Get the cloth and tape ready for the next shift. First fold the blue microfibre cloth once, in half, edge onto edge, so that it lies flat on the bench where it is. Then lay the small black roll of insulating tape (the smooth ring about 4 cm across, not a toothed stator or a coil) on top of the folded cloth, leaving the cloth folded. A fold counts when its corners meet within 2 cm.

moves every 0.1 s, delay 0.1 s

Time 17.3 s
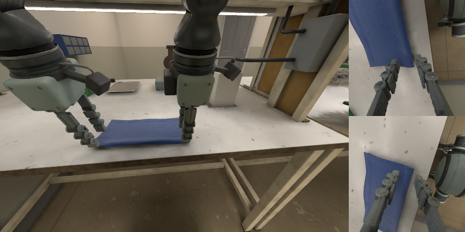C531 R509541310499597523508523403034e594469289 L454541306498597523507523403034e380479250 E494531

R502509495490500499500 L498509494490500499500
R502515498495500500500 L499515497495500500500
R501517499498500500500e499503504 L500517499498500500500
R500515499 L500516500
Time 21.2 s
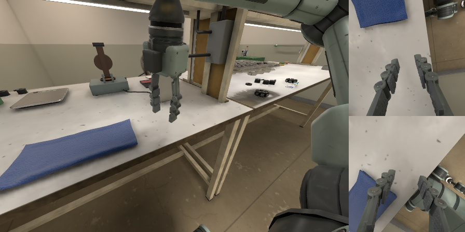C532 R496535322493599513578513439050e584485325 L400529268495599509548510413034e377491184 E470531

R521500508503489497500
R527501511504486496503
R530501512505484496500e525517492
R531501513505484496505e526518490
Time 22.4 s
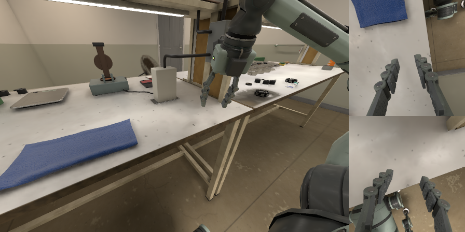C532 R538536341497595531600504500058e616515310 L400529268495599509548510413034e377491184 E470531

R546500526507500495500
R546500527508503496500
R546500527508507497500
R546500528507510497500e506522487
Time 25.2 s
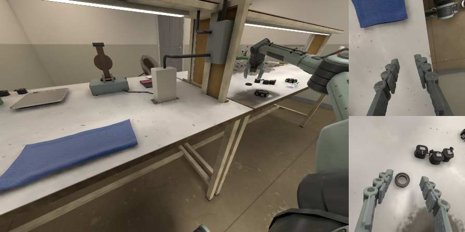C532 R628539446543567560581500442058e601512325 L400529268495599509548510413034e377491184 E470531

hold
hold
R499499501501500500500
hold
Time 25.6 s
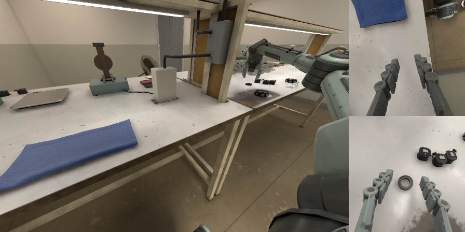C532 R627539447543566561582500442058e600511326 L400529268495599509548510413034e377491184 E470531

R501503501
R504509502
R505514503
R506517504
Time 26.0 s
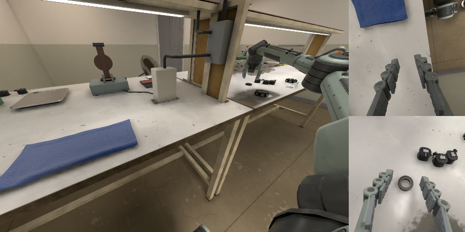C532 R628541448543566561581501442058e600512326 L400529268495599509548510413034e377491184 E470531

R506517504500500499497
R505515504
R503510502
R501504501
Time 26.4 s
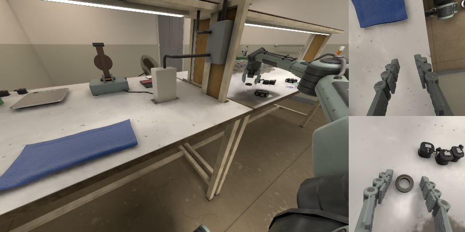C532 R630548449544566561581500442058e599515327 L400529268495599509548510413034e377491184 E470531

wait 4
R500500500500500500460
R500500500500500500460
R500500500500500500460
hold
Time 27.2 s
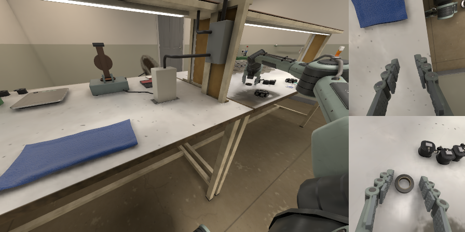C532 R631549450544566561582500442055e599515327 L400529268495599509548510413034e377491184 E470531

hold
R500500500500500500460
R500500500500500500460
hold
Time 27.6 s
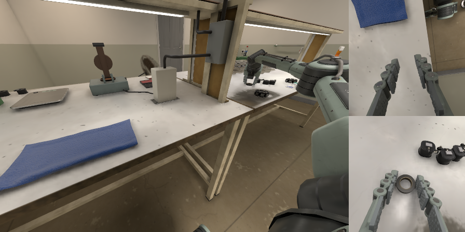C532 R631549450544566561582500442038e599515327 L400529268495599509548510413034e377491184 E470531

hold
hold
R499495499
R498485497
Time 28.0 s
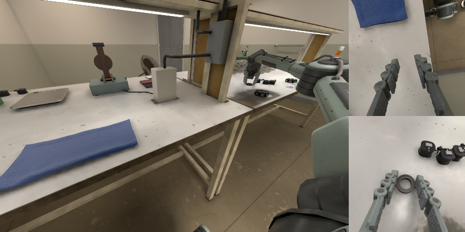C532 R631549450544566561582500442038e599515327 L400529268495599509548510413034e377491184 E470531

R499476490
R501473480
R506479468
R511490457
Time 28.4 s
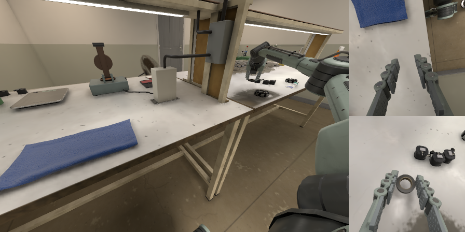C532 R630540445544565562582500442038e604513323 L400529268495599509548510413034e377491184 E470531

R514497450
R515499448499501501500
R512498448499500501500
R507499448498499501500e517537469
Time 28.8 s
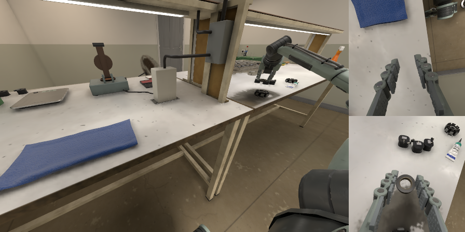C532 R635537424544565562582500442038e620525306 L400529268495599509548510413034e377491184 E470531

R498499449496498501500
R485500451495495501500
R473500456494493501500
R463501463492491501500e502512491
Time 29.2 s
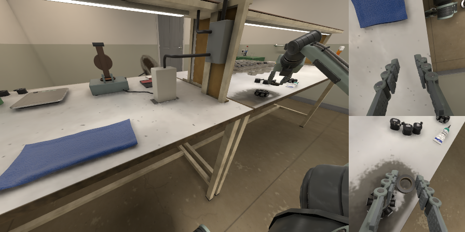C532 R634536401540568562584500446038e626540293 L400529268495599509548510413034e377491184 E470531

R457501469491490502500e500505498
R454501472492490502500e499502501
R453501472492490502500e500499501
R452502472492490502500e499497504
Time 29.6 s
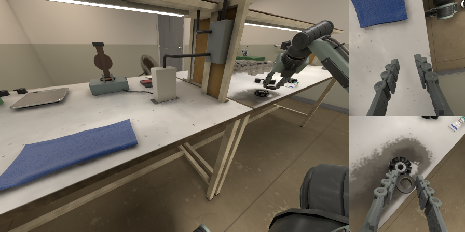C532 R616536386530574560591496459038e627544290 L400529268495599509548510413034e377491184 E470531

R452501472492489502500e499492505
R453500472491489502500e501488504
R453501472491489502500e500487506
R453501472492489502500e497489510
